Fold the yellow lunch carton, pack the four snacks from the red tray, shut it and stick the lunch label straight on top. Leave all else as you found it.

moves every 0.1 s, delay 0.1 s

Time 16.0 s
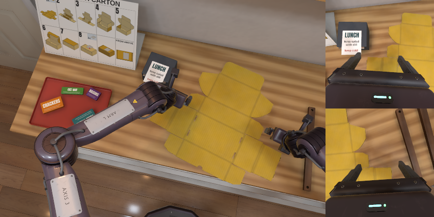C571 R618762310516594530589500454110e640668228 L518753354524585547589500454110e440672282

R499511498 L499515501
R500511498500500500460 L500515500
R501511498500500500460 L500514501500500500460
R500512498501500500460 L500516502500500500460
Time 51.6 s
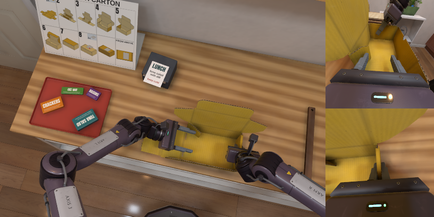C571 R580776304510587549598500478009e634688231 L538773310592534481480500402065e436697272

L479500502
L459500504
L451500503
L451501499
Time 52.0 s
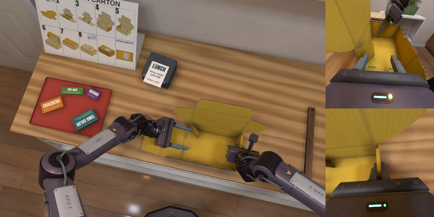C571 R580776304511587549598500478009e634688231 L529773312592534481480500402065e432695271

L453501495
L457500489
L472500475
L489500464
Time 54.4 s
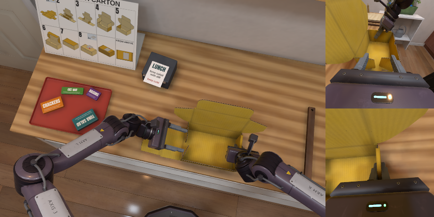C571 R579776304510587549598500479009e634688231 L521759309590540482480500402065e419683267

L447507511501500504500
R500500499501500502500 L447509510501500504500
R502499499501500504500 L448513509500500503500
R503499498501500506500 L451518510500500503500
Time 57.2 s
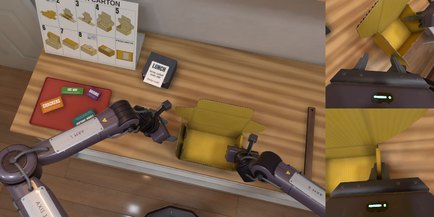C571 R579776304511587549598500478009e634689231 L515752314546589507551480416065e422669272

L521494494499485504500
L519499494500484503500
L518503494501481503500
L517506493502479503500
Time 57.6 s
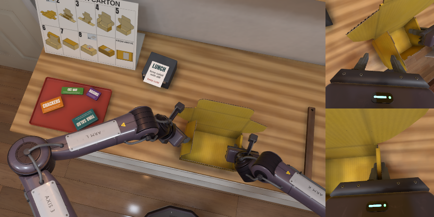C571 R579776304511587549598500478009e634689231 L523752312539591516569483430065e427669276

L517508493503479502500
L515511495504479502500e528507512
R500500499 L513513497505480502500e531506512
L510518497505482502500
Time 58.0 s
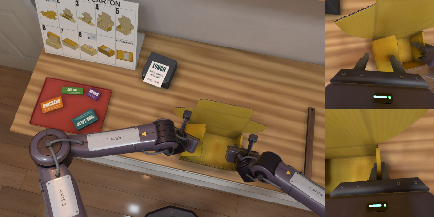C571 R579776304511587549598500478009e634689231 L531756310526590534590490458065e441672282

L507521498505484502500
L503522501506487503500
L500522504506490504485
L495521506505494504500
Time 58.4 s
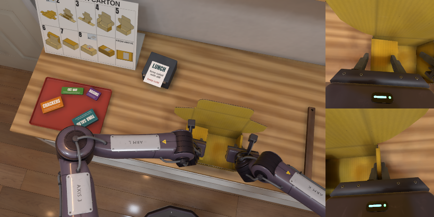C571 R580776304511587549598500478009e633689231 L533765311515588544597496475065e450677284

L490521507504497503500
L489521507
L490518507501499501460
L494510504500500500460
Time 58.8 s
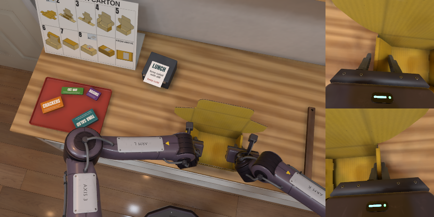C571 R580776304511587549598500478009e633689231 L529775314510587549598500480036e453682284

L498503502500500500473
hold
hold
hold
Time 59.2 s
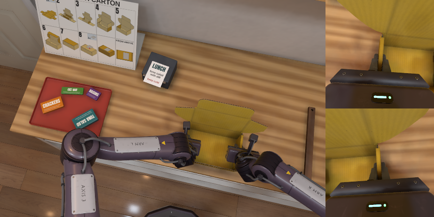C571 R580776304511587549598500478009e634689231 L528775315511587549598499479010e452682284

L501506499
L502511498
L502515498
L501517498
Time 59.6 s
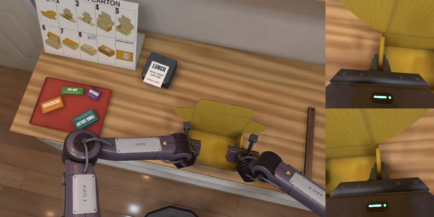C571 R580776304511587549598500478009e633689231 L528777315510586549598500479010e452683284

L501518499
L501520500
hold
L501518501503499500507
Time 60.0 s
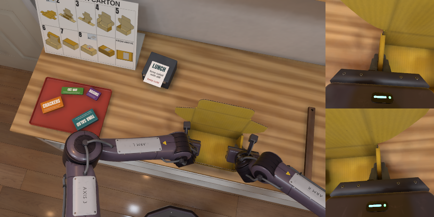C571 R580776304511587549597500478009e633689232 L528779314510588546598500479010e453684284

hold
hold
hold
hold
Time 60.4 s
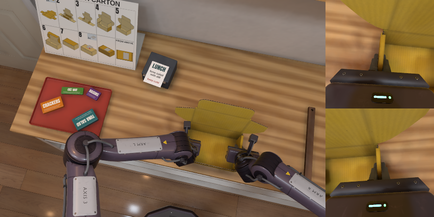C571 R580776304512587549597500478009e633689232 L528779314510589545598500479016e453684284

hold
hold
L501517503
L502519504
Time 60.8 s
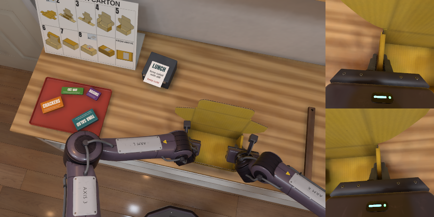C571 R580776304512587549597500478009e633689232 L528780314510590543598499479017e453684283

hold
L502518504
L502511504
L503503504
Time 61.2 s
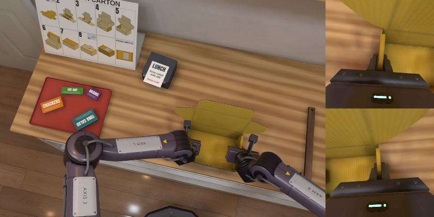C571 R580776304512587549597499478009e633689232 L528780314510590542598499478017e453684284

L503496504
L503491503507499499489
L501493501
L500496499
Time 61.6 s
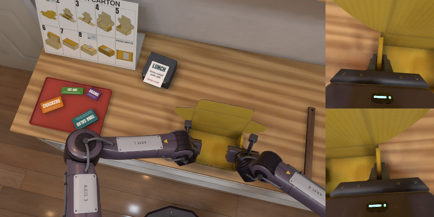C571 R580776304511587549598500478009e634689231 L529777315510588547598500479017e453683284

hold
hold
hold
hold
hold
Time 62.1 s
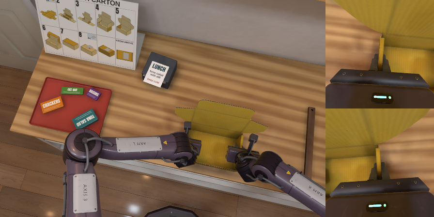C571 R580776304511587549598499478009e634689231 L529777315510587549598501479009e453683284

R499495497 L503492496e504495502
R501490494 L505487493
R505490488 L509489489
R507495484500501500500 L511494485
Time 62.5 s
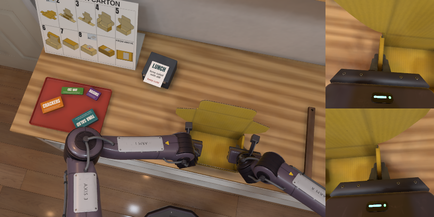C571 R582773302511587549598500478009e636687229 L530774312510587549598501479009e454682284

R504498489 L507497490500500499500
R500499496
L501499500500500499500
hold
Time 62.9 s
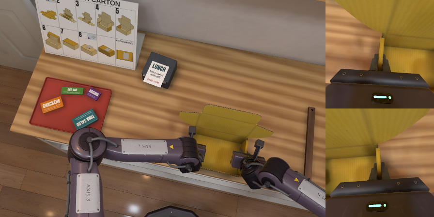C571 R583773299511587549597500478009e637687227 L532773310510587549598501479009e455682284

B500501500
L501498498 B502508500
B505521500
B509535499
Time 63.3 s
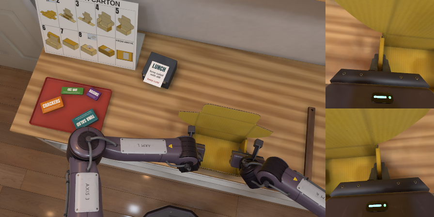C571 R581773300511587549597501477009e634687229 L529773311509587549598502478009e452682286

B512545499
B513552499
B513554499
B513551499
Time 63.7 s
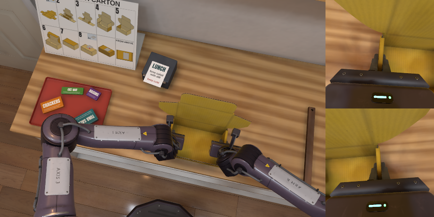C571 R559773311512587548597500477009e613687239 L507774323510587548598500478009e431682296

B511542499
B508531499
B504518500
hold
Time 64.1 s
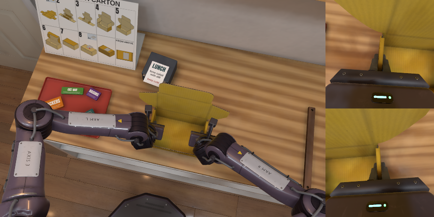C571 R545773318512587548597499477009e600687245 L494774329511587548598500478009e419682304

hold
hold
hold
hold
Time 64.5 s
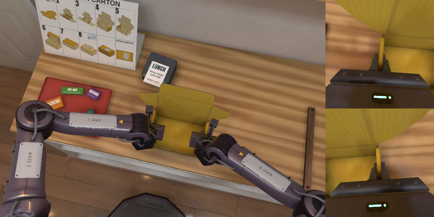C571 R547773317511587549597500477009e601687245 L496773328510587549598501478009e419682303

hold
hold
hold
hold
